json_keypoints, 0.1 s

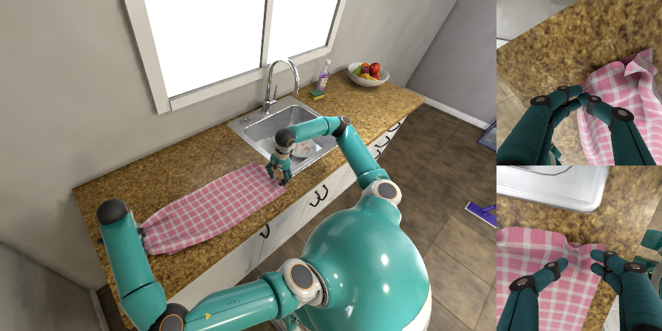R 436 -62 948, -3 -1 -100, -97 -24 3, 33, tips 0 -26 146, 12 24 147, -12 25 147. L 477 522 972, -3 1 -100, 89 -46 -3, 0, tips 0 7 145, 12 -4 146, -12 -3 146. Camera 60 464 1722, 49 -45 -74, -64 -77 5
{"right": {"points": [439.7, -60.9, 1068.4, 461.5, -55.2, 947.5, 410.1, -68.1, 949.3], "thumb": [0.0, -25.6, 145.7], "index": [11.5, 24.4, 146.7], "middle": [-11.5, 24.6, 147.0]}, "left": {"points": [481.1, 521.3, 1091.6, 486.2, 517.5, 971.3, 468.5, 526.7, 971.9], "thumb": [0.0, 7.5, 144.5], "index": [11.5, -3.9, 146.1], "middle": [-11.5, -3.2, 146.2]}}

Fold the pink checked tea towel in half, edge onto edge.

{"right": {"points": [435.7, -61.6, 1070.5, 458.0, -55.8, 949.7, 405.4, -69.1, 951.5], "thumb": [0.0, -26.0, 145.4], "index": [11.5, 25.4, 146.8], "middle": [-11.5, 25.5, 147.1]}, "left": {"points": [480.9, 521.4, 1092.7, 486.4, 517.5, 972.4, 468.4, 526.8, 973.0], "thumb": [0.0, -19.4, 127.5], "index": [11.5, 18.3, 133.4], "middle": [-11.5, 18.1, 133.3]}}
